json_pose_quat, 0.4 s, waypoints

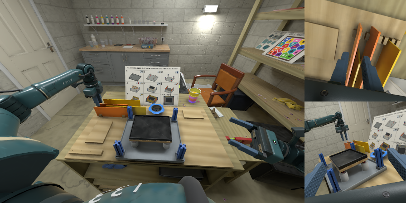R 436 -195 202, 24 97 7, 97 -24 0, 110. L 478 496 134, -1 0 -100, 96 26 -1, 24. Base. Head 18 38. Camera 111 27 530, 75 25 -62, 31 -95 0
{"right": {"position": [0.436, -0.195, 0.202], "rotation": [0.451, -0.536, -0.419, -0.578], "gripper": 0.110}, "left": {"position": [0.478, 0.496, 0.134], "rotation": [0.002, -0.606, -0.795, 0.003], "gripper": 0.024}, "base": [0.000, 0.000, 0.000], "head": [0.317, 0.664]}

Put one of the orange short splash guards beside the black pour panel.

{"right": {"rotation": [0.450, -0.536, -0.419, -0.578]}, "left": {"position": [0.481, 0.486, 0.111], "gripper": 0.016}}
